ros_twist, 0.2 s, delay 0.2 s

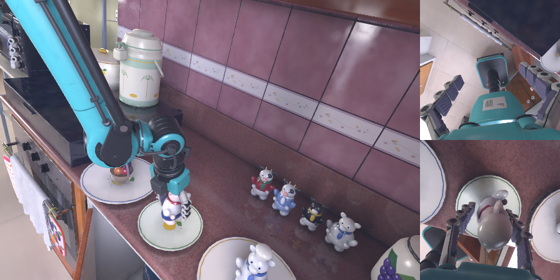R 232 -611 72, 22 -17 -96, -63 -78 0, 66. L 503 -56 291, 0 0 -100, 0 -100 0, 116. Camera -249 -570 560, 86 -17 -48, -9 -98 20

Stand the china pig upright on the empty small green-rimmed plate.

right_twist: {linear: {x: -0.010, y: -0.007, z: -0.046}, angular: {x: 0.00, y: 0.00, z: 0.00}}
right_gripper: {position: 0.056}
left_twist: {linear: {x: 0.000, y: 0.001, z: 0.000}, angular: {x: 0.00, y: 0.00, z: 0.00}}
left_gripper: {position: 0.116}
